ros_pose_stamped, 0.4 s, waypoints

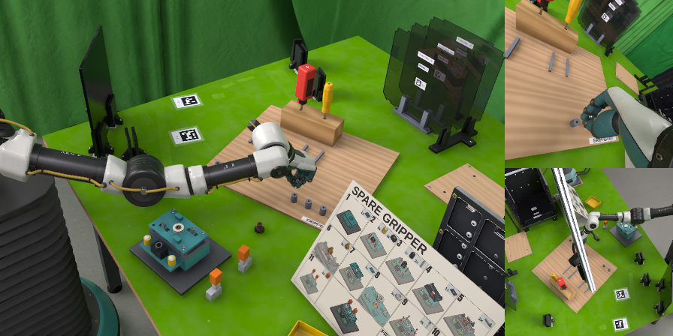R 708 -448 81, 0 -1 -100, 99 -13 0, 0, tips 15 44 122, 23 50 124, 6 51 124, -10 43 57, -22 42 52. Base. Camera -92 -1220 1088, 48 58 -66, 78 -62 3
pose: {position: {x: 0.7078, y: -0.4482, z: 0.0810}, orientation: {x: 0.751, y: 0.660, z: -0.002, w: 0.003}}
gripper: {position: 0.0000}
thumb: {thumb_x: 0.0155, thumb_y: 0.0442, thumb_z: 0.1224}
index: {index_x: 0.0233, index_y: 0.0497, index_z: 0.1242}
middle: {middle_x: 0.0065, middle_y: 0.0509, middle_z: 0.1243}
ring: {ring_x: -0.0100, ring_y: 0.0425, ring_z: 0.0570}
little: {little_x: -0.0221, little_y: 0.0416, little_z: 0.0520}
base: {forward: 0.0000, left: 0.0000, turn_left: 0.000}

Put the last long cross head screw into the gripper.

pose: {position: {x: 0.6893, y: -0.4437, z: 0.0897}, orientation: {x: 0.751, y: 0.660, z: -0.002, w: 0.003}}
thumb: {thumb_x: 0.0156, thumb_y: 0.0431, thumb_z: 0.1226}
index: {index_x: 0.0231, index_y: 0.0495, index_z: 0.1248}
middle: {middle_x: 0.0064, middle_y: 0.0503, middle_z: 0.1239}
ring: {ring_x: -0.0100, ring_y: 0.0413, ring_z: 0.0594}
little: {little_x: -0.0211, little_y: 0.0406, little_z: 0.0535}
